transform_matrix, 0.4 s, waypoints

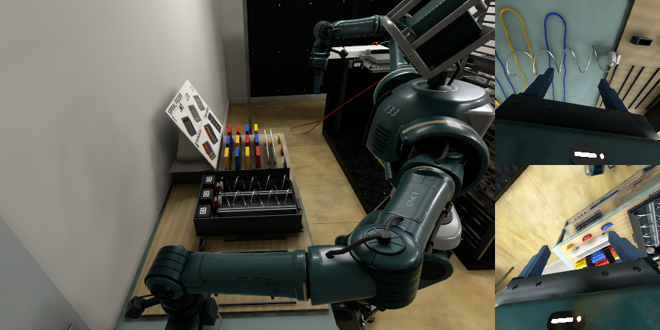R 344 -335 345, 0 0 -100, 0 100 0, 110. L 438 587 125, -8 -3 -100, 21 -98 1, 84. Base. Camera 250 776 678, 30 -78 -55, -94 -33 -5
right matrix: -1.000 0.000 0.001 0.344 0.000 1.000 0.000 -0.335 -0.001 0.000 -1.000 0.345; gripper: 0.110
left matrix: 0.975 0.208 -0.082 0.438 0.205 -0.978 -0.033 0.587 -0.087 0.015 -0.996 0.125; gripper: 0.084
base: 0.000 0.000 0.000

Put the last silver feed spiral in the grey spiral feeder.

right matrix: -1.000 0.000 0.000 0.344 0.000 1.000 0.000 -0.335 0.000 0.000 -1.000 0.345
left matrix: 0.979 0.188 -0.083 0.438 0.186 -0.982 -0.030 0.592 -0.087 0.014 -0.996 0.110; gripper: 0.085
